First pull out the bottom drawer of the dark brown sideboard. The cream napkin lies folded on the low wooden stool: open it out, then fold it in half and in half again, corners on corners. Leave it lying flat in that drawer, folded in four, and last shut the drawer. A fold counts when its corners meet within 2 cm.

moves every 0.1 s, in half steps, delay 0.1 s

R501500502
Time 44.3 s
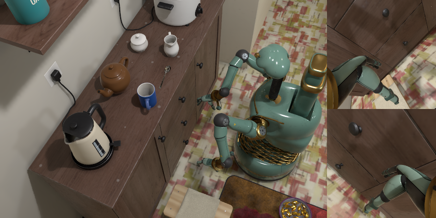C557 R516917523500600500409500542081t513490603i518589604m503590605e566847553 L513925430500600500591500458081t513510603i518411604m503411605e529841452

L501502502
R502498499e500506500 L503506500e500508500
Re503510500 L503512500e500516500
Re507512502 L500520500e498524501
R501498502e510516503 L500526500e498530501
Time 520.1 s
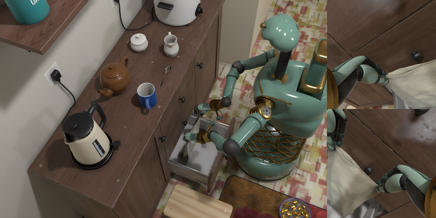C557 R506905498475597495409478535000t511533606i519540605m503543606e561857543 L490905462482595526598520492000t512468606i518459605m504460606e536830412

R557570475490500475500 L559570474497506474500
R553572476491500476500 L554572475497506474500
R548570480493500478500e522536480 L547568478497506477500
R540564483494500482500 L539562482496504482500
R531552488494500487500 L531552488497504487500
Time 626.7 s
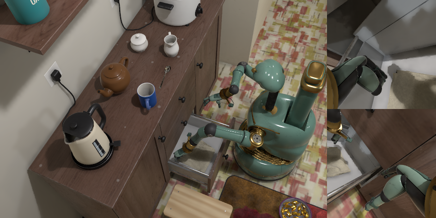C557 R528937539487599501403487518080t513493604i518585605m503586605e577907583 L472980470500600500594500534000t518463568i515460605m505463563e519888466

R531490552
R521492537502500499500
R512496521
R505498509
hold
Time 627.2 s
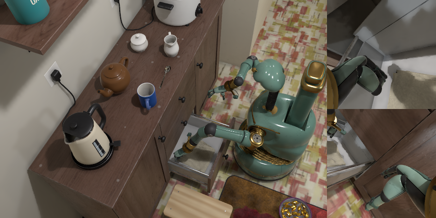C557 R534935549487599501402487518080t513493604i518585605m503586605e591905592 L472980470500600500594500534000t518463568i515460605m505463563e519888466

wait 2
Lt500500502i499498501
Lt499501513i499486503m500499509
Lt497515531i500470503m499492526
Lt496538534i501462501m498468539
Lt496543522i503465497m499450531
Lt498533506i503478496m500456515
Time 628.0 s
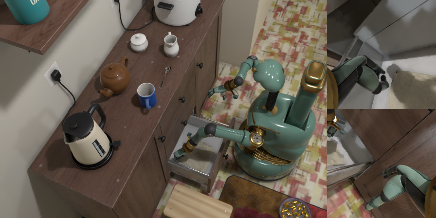C557 R534935549487599502402487518080t513493604i518585605m503586605e591905592 L472980470500600500594500534018t515476597i514435608m504455590e519888466

Lt499517498i503487496m500478502
Lm500491500
Lm500496500
hold
Lt500501500
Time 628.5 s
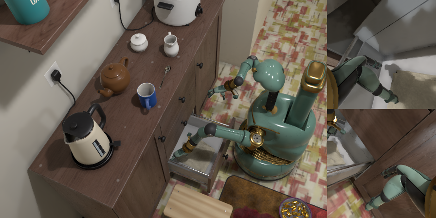C557 R534935549487599502402487518080t513493604i518585605m503586605e591905592 L472980470500600500594500534081t513510603i518415605m503411605e519888466

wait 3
L503500500504490505500t500491502i500502500m500504500
L501502502506480508500t500483502i500510500m500512500
L502502503511470511500t500484501m500512500
L502502503514462514500t500489500m500512500
L502504503515458516500t500491500i500507499m500512500
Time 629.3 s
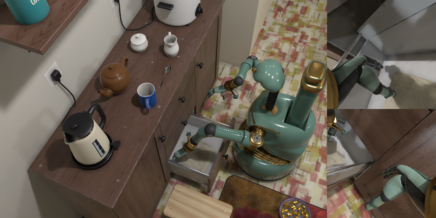C557 R534935550487599502402487518080t513493604i518585605m503586605e591905592 L472980471495600505588502547062t513497605i518424606m503420605e519889466

L501504504515458516500t500487500i500510500m500512500
L501502507512458516500i500511500m500512500
L501502507512458516500t500496500i500510500m500505500
L499504506510458515500t500497500i500505500m500505500
L499504508504456515500t500497499m500501499
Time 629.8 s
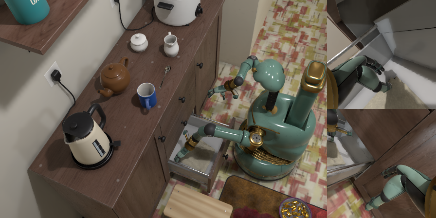C557 R534935550487599502402487518080t513493604i518585605m503586605e591905592 L472981473476596512562505578034t513483605i518437606m503437605e519893469

L497504510503454513500t501488498i500506499m500505499
L497504510503456513500t500497499i500504499m500501500
L499504508503464510500t501492498i500508498m500504499
L499504506502472509500t500505501i500498501m500500501
R502500499 L500502503502480506500
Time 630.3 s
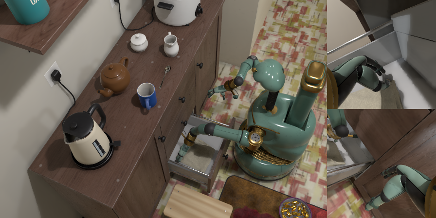C557 R534935550487599502402487518080t513493604i518585605m503586605e591905592 L471982475462592503526508596021t513476603i518444604m504440605e520901475

L500500503501488504500i500496501m500499501
L501500502501494502500
hold
hold
L497504500498498501500
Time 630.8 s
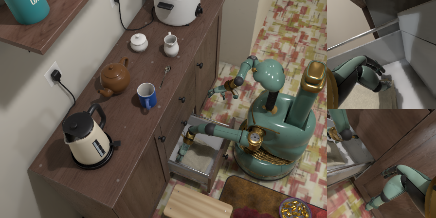C557 R534935549487599502402487518080t513493604i518585605m503586605e591905592 L470983475459591499515508599027t513480605i518441605m504440606e521905476

L494508499498496501500
L493514501500496500500
L494516499500496500500
L497516500
L500512500
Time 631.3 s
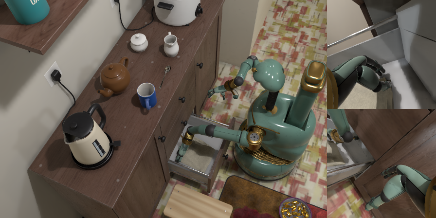C557 R534935549487599502402487518080t513493604i518585605m503586605e591905592 L469985475459591497512508599027t513480605i518441605m504440606e521910476

L502508499
hold
hold
L502500499
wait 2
L503502500
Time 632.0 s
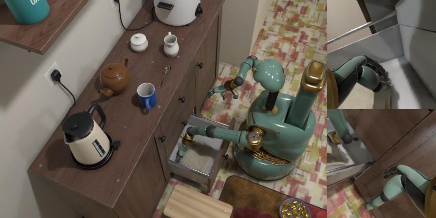C557 R534935549487599502402487518080t513493604i518585605m503586605e591905592 L469987475459591497512508599027t513480605i518441605m504440606e522912477

L503506500
L503506500
L502504499
L502502499
hold
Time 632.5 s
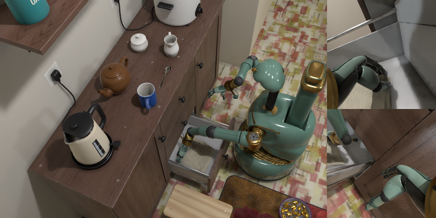C557 R534935549487599502402487518080t513493604i518585605m503586605e591905592 L469989475459591497512508599027t513480605i518441605m504440605e522914477

hold
hold
hold
L502502499
Lt499501500
hold
hold
hold
Lt500491500
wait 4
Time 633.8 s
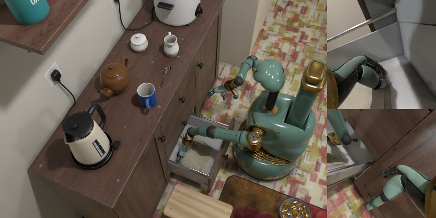C557 R534935549487599502402487518080t513493604i518585605m503586605e591905592 L469989475459591497512508599020t513473605i518441605m504440605e522914477

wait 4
L502498499
L502496499
L499492496
L498486494
L499482496
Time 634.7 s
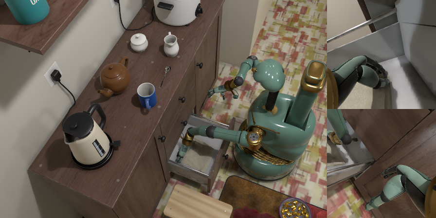C557 R534935549487599502402487518080t513493604i518585605m503586605e591905592 L469988475459591497512508599019t513472605i518441605m504440605e522913477

L502500499
hold
hold
hold
hold
L502490499
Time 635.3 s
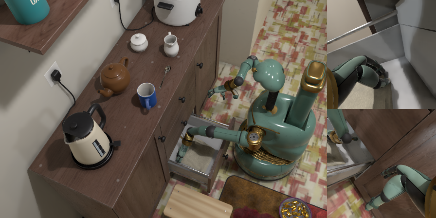C557 R534935549487599502402487518080t513493604i518585605m503586605e591905592 L469987475459591497512508599019t513472605i518441605m504440605e522912476

L502482499500502500500
L501480502502508499500
L502482503503516498500
L504488505503522498500
L503492508505526496500
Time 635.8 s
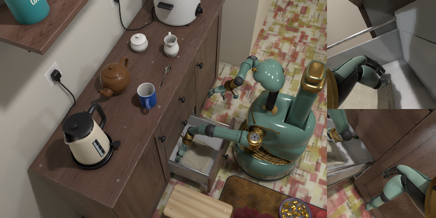C557 R534935549487599502402487518080t513493604i518585605m503586605e591905592 L469984475460591501518507598019t513472605i518441605m504440605e520906475

L503496508503524495500
L505498506502520496500
L504498505502514499500
L502498503502510499500
hold
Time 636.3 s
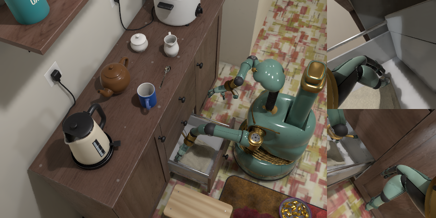C557 R534935549487599502402487518080t513493604i518585605m503586605e591905592 L470982478463592511537504593019t513472605i518441605m504440605e520900473

hold
L503506500
L501512502
L501518502
L501520502
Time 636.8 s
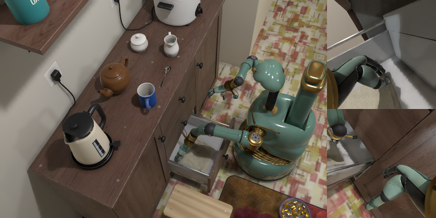C557 R534935549487599502402487518080t513493604i518585605m503586605e591905592 L470984478464593512539504592019t513472605i518441605m504440605e520901473

L500518500
L499512498
L499508498
L500506500
hold
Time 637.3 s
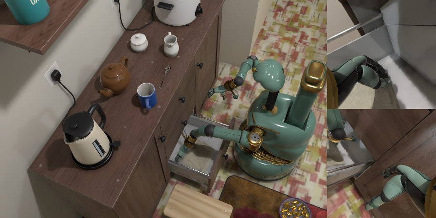C557 R534935549487599502402487518080t513493604i518585605m503586605e591905592 L470988478464593512539504592019t513472605i518441605m504440605e520905474

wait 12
L502502499
L502504499
hold
hold
hold
hold
hold
hold
hold
hold
hold
L502498499
L502492499
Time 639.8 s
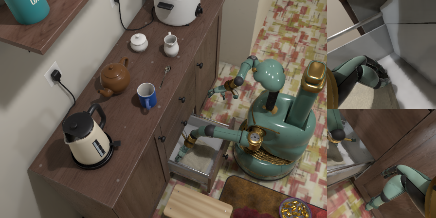C557 R534935549487599502402487518080t513493604i518585605m503586605e591905592 L470988478464593511539504592019t513472605i518441605m504441605e520906474

L502480499
L500472497
L500474497
L501506502
L501516502
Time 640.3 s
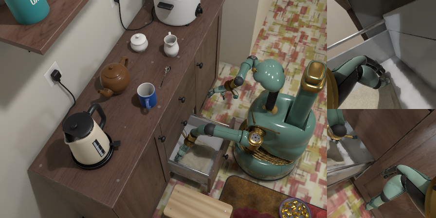C557 R534935549487599502402487518080t513493604i518585605m503586605e591905592 L470984478464593512539504592019t513472605i518441605m504440605e520901473

hold
hold
hold
L502494499t500510500i500498500m500499500
L502486499t500511500m500498500
L502484499i500498500
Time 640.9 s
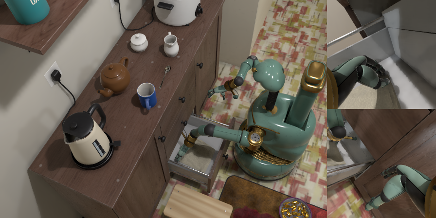C557 R534935549487599502402487518080t513493604i518585605m503586605e591905592 L470985478464593512539503592021t513474605i518440605m504440605e520902473

L500486497
hold
L502498499
hold
hold
L503496498498514497500
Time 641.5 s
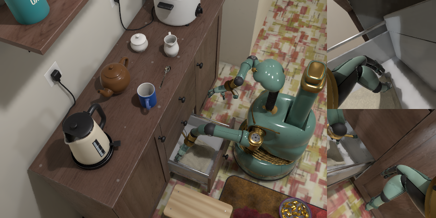C557 R534935549487599502402487518080t513493604i518585605m503586605e591905592 L470983478464593512539504592032t513483605i518438606m504438606e520899473

L507494492494530492500
L509490488490546487500
L511488489489556483500
L511488489489560483500
L513488490488562484500
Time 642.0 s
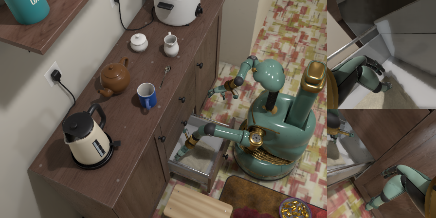C557 R534935549487599502402487518080t513493604i518585605m503586605e591905592 L472981476477596515566504575032t513483605i518438606m504438606e519893469

L515486490486562486500
L518484491487562487500
L519482492488564491500
L521480494488564494500
L525478496489564496500
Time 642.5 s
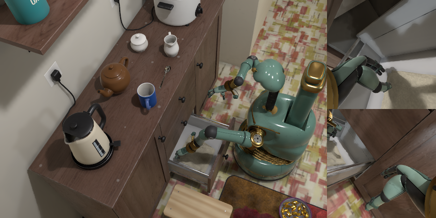C557 R534935549487599502402487518080t513493604i518585605m503586605e591905592 L477977473497599510597500524032t513483605i518438606m504438606e519884460

L523476497491564495500
L523476497491564495500
L523476497490564497500
L520476497497564502500
L518478496504564505500
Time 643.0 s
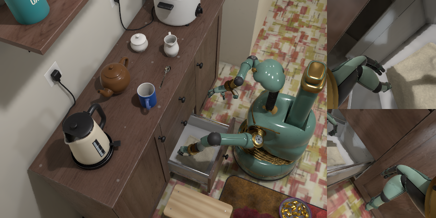C557 R534935549487599502402487518080t513493604i518585605m503586605e591905592 L483971472504600500593496464032t513483605i518438606m504438606e522878446

L518478496508564507500
L516478498509564508500
L515478496509564508500
L513480494508564507500
L511486491509564505500e515558460
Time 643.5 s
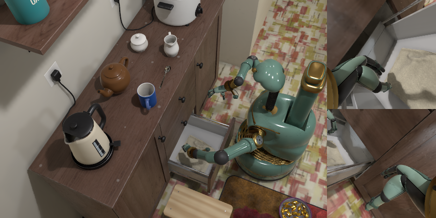C557 R534935549487599502402487518080t513493604i518585605m503586605e591905592 L488965472499600505556505417032t513483605i518438606m504438606e529886422

L506494488514564504500e500556484
L503500488517564502500e485544510
L501502489518562501500
L501500494517552502500
L501502494514542502500
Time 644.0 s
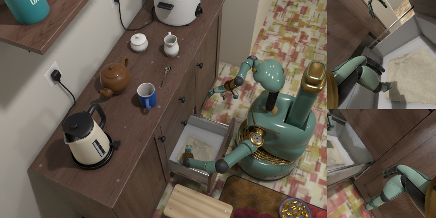C557 R534935549487599502402487518080t513493604i518585605m503586605e591905592 L489963469502598518499518402032t513483605i518438606m504438606e528898420

L501502494508530501500
L500502497504518499500
L500500500503510500500
hold
L503498500498500501500
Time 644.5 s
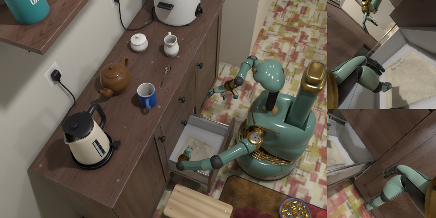C557 R534935549487599502402487518080t513493604i518585605m503586605e591905592 L489964468507596526475527407032t513483605i518438606m504438606e523903427

hold
hold
L508478494502494499500t500495500i500505500m500505500
L517452489502486499500t500494500i500506500
L528430483504480499500i500506500m500506500
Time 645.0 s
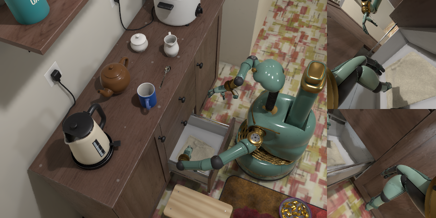C557 R534935549487599502402487518080t513493604i518585605m503586605e591905592 L489962467507596526477527406030t513482605i518439606m504439606e525902425

L534416476507476499500t500495500i500506500m500506500
L539420469510474500500t500496500i500506500m500506500
L543434464516472500500t500496500i500506500m500506500
L545448460520474502500t500495500i500506500m500506500
L544460455521474504500t500495500i500506500m500506500
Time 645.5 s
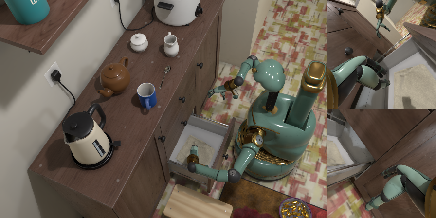C557 R534935549487599502402487518080t513493604i518585605m503586605e591905592 L498942460499594534498534406013t513474605i518449606m504449606e545903405

L543466451522474503500t500495500i500507500m500506500
L545468447522474503500t499495500m500506500
L549472449521474504500t499495500i500504499m500504499
L553478451521474504500t500495500
L566486451521476504500t501493498i500505498m500503499
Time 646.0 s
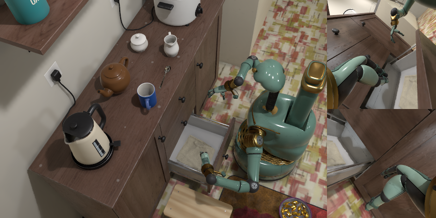C557 R534935549487599502402487518080t513493604i518585605m503586605e592905592 L509932448484585551519553417000t513467605i518457606m504457606e569923401

L576492451520478502500t502485493i499511495m500505497
L563500463514484502500t503477488i498516492m501508495
L544506481510492503500t504476487i497518491m501508495e560482509
L533508487507494502500t504478488m500507496e564418485
L531506488506494501500e557370475
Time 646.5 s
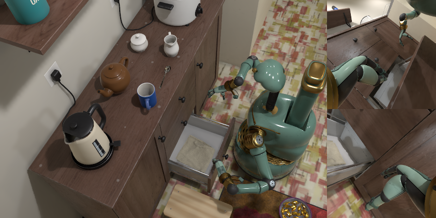C557 R534935549487599502402487518080t513493604i518585605m503586605e591905592 L524931438471575559530566431000t513462603i518459605m506460604e591929407

L529506488506492501500e531356481
Re498500501 L524510486506490501500e508370491
L522538485506492501500e491420495
L520568490504494502500m502506497e474474490
L512578496e465502484
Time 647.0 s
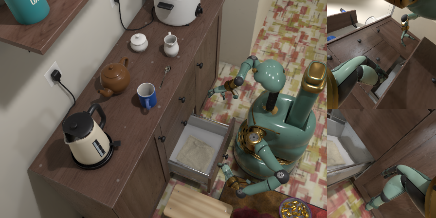C557 R534935549487599502402487518080t513493604i518585605m503586605e591905592 L531935435466571561535570438000t511460602i518461604m502461604e598898403

L500574500e465518484
L494560502m500507496e469528486
L497546502
L498526501
L500510500t504480489
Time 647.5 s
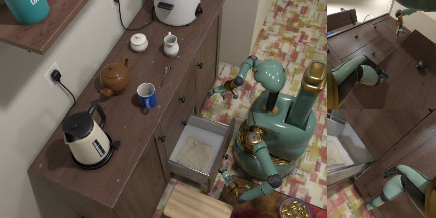C557 R534934549487599502402487518080t513493604i518585605m503586605e591904592 L532953434465570562535571439000t512461602i518461604m506460604e591903400

hold
hold
L494498502
L488498507
L485500510
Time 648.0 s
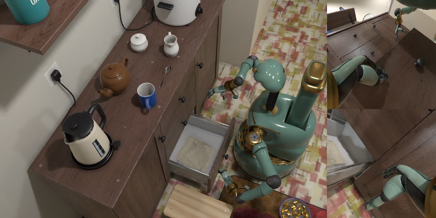C557 R534935549487599502402487518080t513493604i518585605m503586605e591904592 L531954435465571561535571439000t512461602i518461604m506460604e590903399

L483500508
L479500509
L476498511
L464500516
L455500520
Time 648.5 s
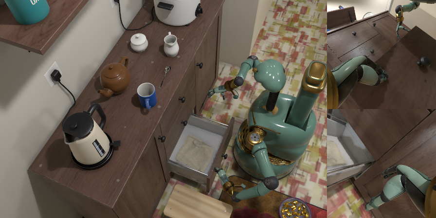C557 R534934549487599502402487518080t513493604i518585605m503586605e591904592 L526954437465571562535571439000t512461603i518461604m506461604e587905399

L446500525
L440500527
L432500530
L429500533500498500500
L425500534
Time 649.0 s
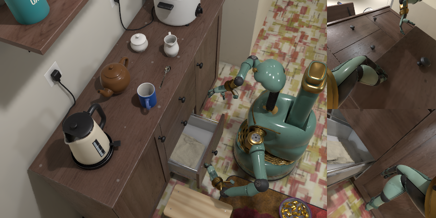C557 R534935549487599502402487518080t513493604i518585605m503586605e591904592 L510954444465570562535571439000t512461603i518461604m506461604e576908398

L423500535
L422498536e414496514
L422500536
L423500535
L428498531
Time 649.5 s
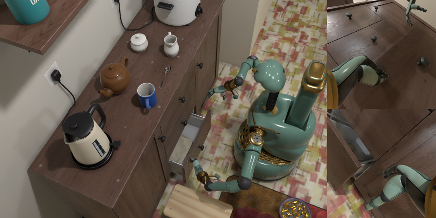C557 R534935549487599502402487518080t513493604i518585605m503586605e591904592 L490954454465570562535571439000t512461603i518461604m506461604e555909401

L435498528
L441498526
L452498523
L461498518
L471498515
